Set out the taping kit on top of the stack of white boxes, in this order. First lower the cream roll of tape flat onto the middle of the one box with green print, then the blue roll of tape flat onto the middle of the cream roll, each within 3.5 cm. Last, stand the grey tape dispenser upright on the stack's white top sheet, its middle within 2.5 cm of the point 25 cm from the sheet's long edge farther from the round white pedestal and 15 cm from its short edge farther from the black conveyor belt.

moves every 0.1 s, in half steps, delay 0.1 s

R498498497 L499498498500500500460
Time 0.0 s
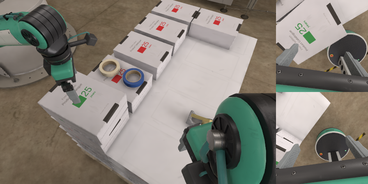C556 R529589261500600500529500404110e523569175 L451614332500600500529500404110e371592363

L500496512500500500460
L504496533500500500460
L510504560500500500465
L515518583
L518534593502496499500
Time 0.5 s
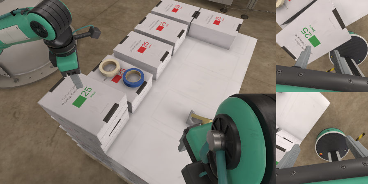C556 R529589261500600500529500404110e523569175 L453614341500600499529499404052e371596364

L519546594502490499500
L520556591503486501500
L522562590503482501500
L520566584502482499500
L520570580502480499500
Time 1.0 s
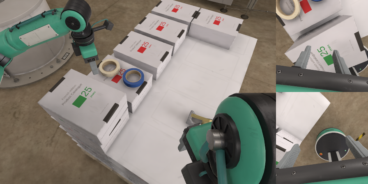C556 R529589261500600500529500404110e523569175 L459629366500600499539499408052e372606364

L519574575502480499500
L520574577502480499500e503390501
L519576578502482499500
L515574576504482500500
L512578571502486499500
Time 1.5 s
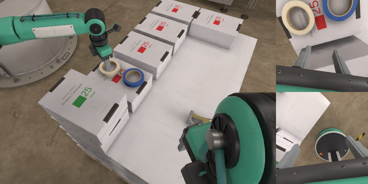C556 R529589261500600500529500404110e523568175 L464649387499600499555500416052e373589364

L514580567501490497500
L510568553502494499500
L505550535
L501526516
hold
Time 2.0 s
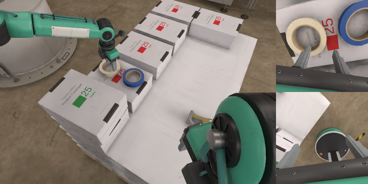C556 R529589261500600500529500404110e523568174 L467667402499600499560500420052e387580365

hold
hold
hold
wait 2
L497494495
hold
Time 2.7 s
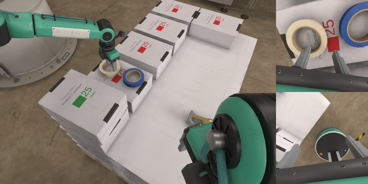C556 R529589261500600500529500404110e523568174 L467668402500600500560500420052e387581365

hold
hold
L501510497
L503526498502500499500
L504542500
L506550501
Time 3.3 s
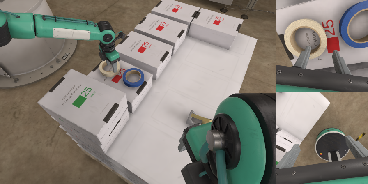C556 R529589261500600500529500404110e523568174 L467670402500600500560500420052e388581365

L502546499
L498534497501498497500
L498516497
hold
hold
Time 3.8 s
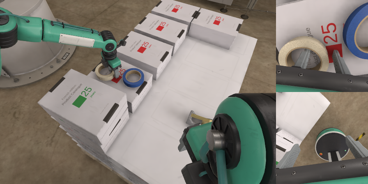C556 R529589261500600500529500404110e523568174 L468681402501600500561500421052e393582365

L499496498500500500460
L499496498500500500460
L499496498500502500460
L499498498500502500474
hold
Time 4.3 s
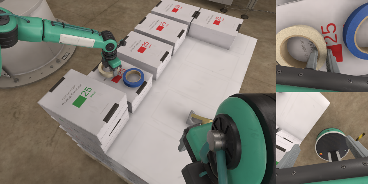C556 R529589261500600500529500404110e523568174 L468681402500600500561500421018e393582365

hold
L499498498500500500500
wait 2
L495478492
L494456483500498500500
L492430477500488500500
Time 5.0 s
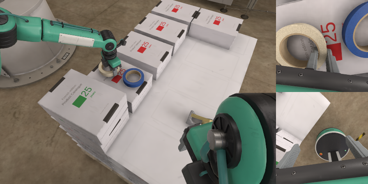C556 R529589261500600500529500404110e523568174 L468679401501600500561500420018e392582365

L489412471500478500500
L491402470500472500500
L491402470501468502500
L489410460499466503500
L486418448498464501500
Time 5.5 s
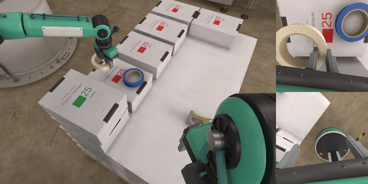C556 R529589261500600500529500404110e523568174 L466656394501600501577500436018e380582364

L482436434500466500500e465514494
L479454421500466500500e469496492
L476472413499466503500
L475482405499466503500
L476492399498466501500
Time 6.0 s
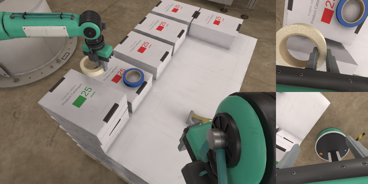C556 R529589261500600500529500404110e523568175 L462644375500600501593500464018e370582362

L480496397500466500500
L476504399500468500500e489462486
L472514411498472501500
L475516431497482499500
L482514450
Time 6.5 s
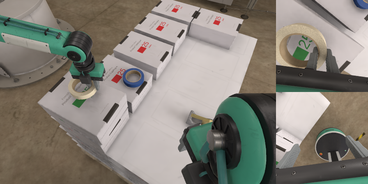C556 R529589261500600500529500404110e523569175 L456645350500600501600500491018e365571358

L492508472
hold
hold
hold
L496516498
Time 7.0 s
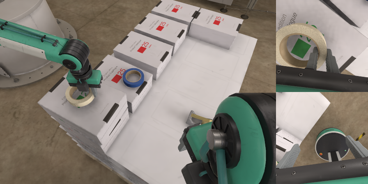C556 R529589261500600500529500404110e523569175 L455647346500600500600500492018e365570357

L497532495501500502500
L497530495
L498516497500498500534
hold
hold
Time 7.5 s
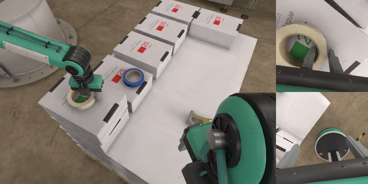C556 R529589261500600500529500404110e523569175 L455653345500600500600500492041e366572358

L497498499
hold
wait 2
L501478502
L505456508
L512430516500496500500
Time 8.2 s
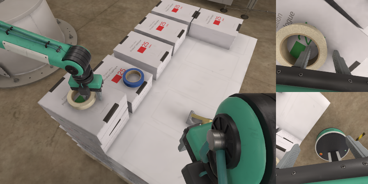C556 R529589261500600500529500404110e523569175 L455652346500600500600500492052e366572358

L519416526500492500500
L534426542502490499500e524502508
L547454560500490500500
L550504572500488500500
L546546577500486500500
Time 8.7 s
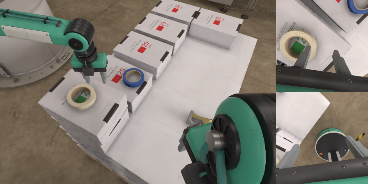C556 R529589261500600500529500404110e523569175 L462635356500600500600500499052e370571359

L541566576502486499500
L541566571502488499500
L542568566502488499500
L544572562502488499500
L542572559502490499500
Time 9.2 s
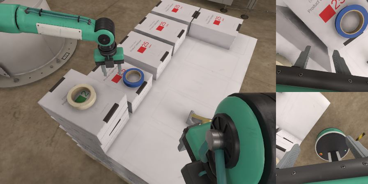C556 R529589261500600500529500404110e523569175 L474650376499600500599501511052e385571362

L539566554501492497500
L528550541502494496500
L518534529
L507516512
hold
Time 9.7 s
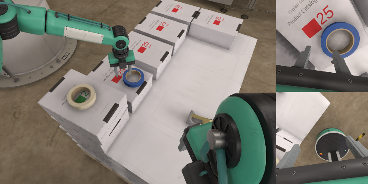C556 R529589261500600500529500404110e523569175 L483666389500600500598500518052e402572363

L497498499
hold
hold
hold
L498512501
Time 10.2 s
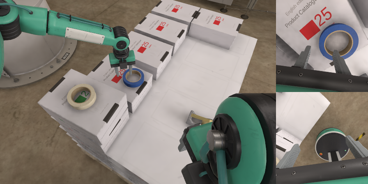C556 R529589261500600500529500404110e523569174 L484667389500600501598500518052e402572363

L496528505500498500500
L495546508
L496556505
L497550502500500500500
L497534499
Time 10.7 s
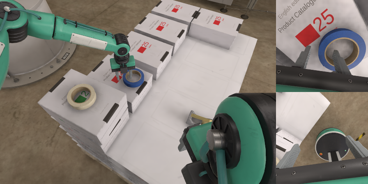C556 R529589261500600500529500404110e523569175 L483678391500600500598500519052e406576363

L498514497
hold
hold
L499498498500500500460
L499498498500500500460
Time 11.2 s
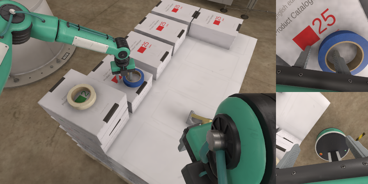C556 R529589261500600500529500404110e523569175 L483682391500600500598500519052e408577364

L498496497500500500460
L498496497500500500473
hold
hold
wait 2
L492478491
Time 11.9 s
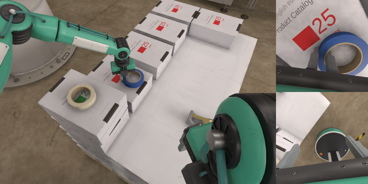C556 R529589261500600500529500404110e523569175 L483682391500600500598500519016e408577364

L485458484
L476432477502496499500
L465414470500492500500
L459402462500490500500
L456400457500490500500
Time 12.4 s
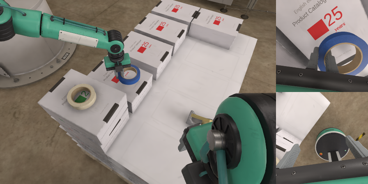C556 R529589261500600500529500404110e523569175 L477667386501600500598499522016e396574364

L456402457500490500500e428494491
L457406459499488503500
L457410459499488503500
L457414454498488501500e450484484
L448422448498488501500e449460476
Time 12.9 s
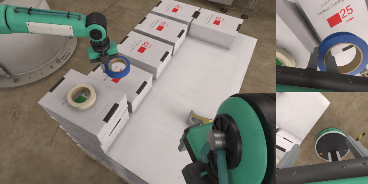C556 R529589261500600500529500404110e523569175 L466643375501600500595499532016e376573361

L438430443501488502500
L430454438501488502500
L424482432498488501500e438450454
L423508428498488501500
L425524422500488500500
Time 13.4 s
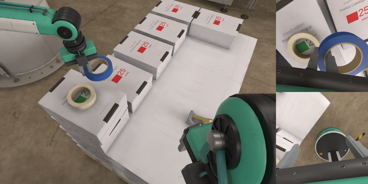C556 R529589261500600500529500404110e523569175 L449632359500600500591500542016e359561352

L430532426500490500500
L435534435498492501500
L449530449498494501500
L463522464
L481510481
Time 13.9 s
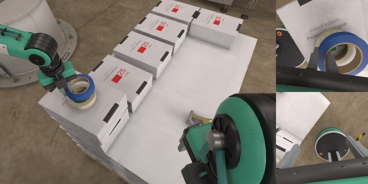C556 R529589261500600500529500404110e523569175 L433640342500600500587500549016e347552340

hold
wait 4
L499498498
hold
hold
hold
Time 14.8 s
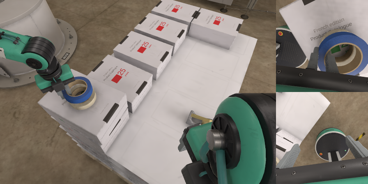C556 R529589261500600500529500404110e523569175 L432641341500600500587500549016e346551338

L502514499
L504530502502500499500
L504530502
L500516500502500499536
L498504497
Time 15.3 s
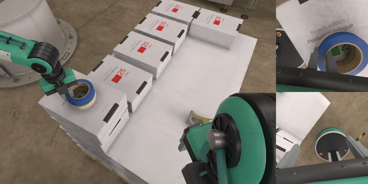C556 R529589261500600500529500404110e523569175 L433647342500600500587500549016e348552341

hold
hold
hold
hold
hold
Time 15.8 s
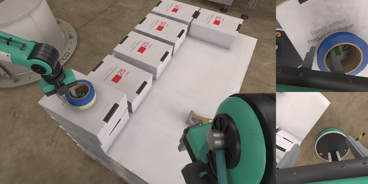C556 R529589261500600500529500404110e523569175 L433647342500600501587500549043e348553341

hold
hold
hold
L499480498
L498458497500500500538
L496432493
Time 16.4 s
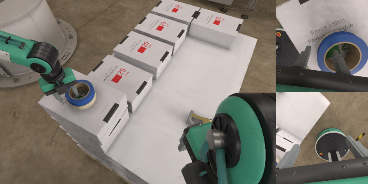C556 R529589261500600500529500404110e523569175 L433645342500600501587500549052e348552340

L493414493
L496400493
L501396494
L502394496498500501500
L502396499
